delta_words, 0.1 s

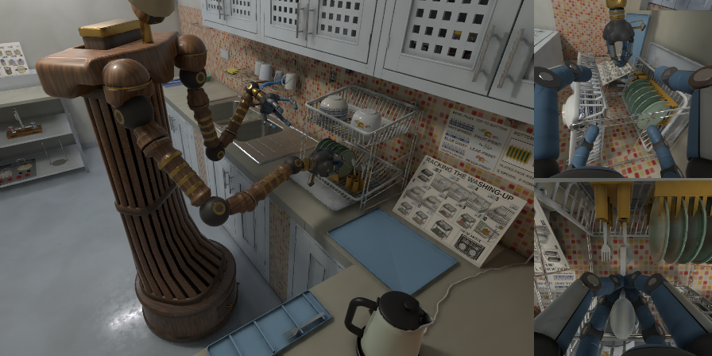R 343 773 1342, 83 23 50, -22 -69 69, 3, tips 0 -9 178, 9 2 178, 2 14 178, -13 -3 178. L 90 659 1616, 62 32 -72, -72 59 -36, 130, tips 0 75 179, 74 0 179, 0 -75 179, -74 0 179. Base. Camera 980, 0 54 84, 100 0 0

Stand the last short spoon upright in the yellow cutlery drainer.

R right 7 down 14 away 5 tipnear 4 tipleft 6 close 3t500512492i481498487m499480487r518502489 L right 0 open 1t500500500i501500500m500500500r499500500 B500500500
